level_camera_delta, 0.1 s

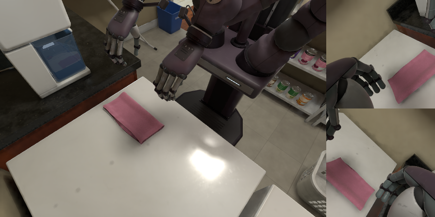R -101 391 502, 0 100 1, -58 1 -81, 50, tips 15 9 140, 21 75 141, 4 75 141, -13 75 136, -28 78 120. L 44 389 365, 0 100 0, 76 0 65, 51, tips 15 -9 140, 21 -75 140, 4 -75 140, -12 -76 136, -27 -78 121. Camera 1408, 3 81 59, 100 -4 0

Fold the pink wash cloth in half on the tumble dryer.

done
